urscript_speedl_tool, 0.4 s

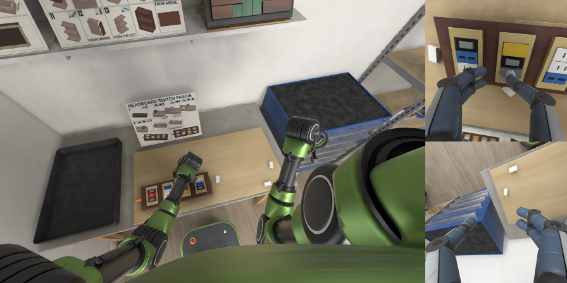R 375 631 341, 15 97 20, -99 14 2, 70, tips 0 -44 145, 12 43 147, -12 43 146. L -141 920 300, 9 100 3, -97 9 -23, 33, tips 0 26 145, 12 -25 147, -12 -25 147. Base. Head -14 59. Camera 1010, 0 86 52, 100 0 0

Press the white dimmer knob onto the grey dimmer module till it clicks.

speedl(in_tool([-0.001, 0.000, 0.001, 0.00, 0.00, 0.00]), a=5) # right
rq_move(113) # right
set_thumb([0.000, 0.000, 0.000]) # right
set_index([0.000, 0.000, 0.000]) # right
set_middle([0.000, 0.000, 0.000]) # right
speedl(in_tool([-0.001, -0.026, -0.027, 0.01, 0.01, 0.04]), a=5) # left
rq_move(141) # left
set_thumb([0.000, 0.036, 0.000]) # left
set_index([0.000, -0.025, 0.000]) # left
set_middle([0.000, -0.026, 0.000]) # left
set_base([0.000, 0.000, 0.000])
set_head([0.00, 0.00])
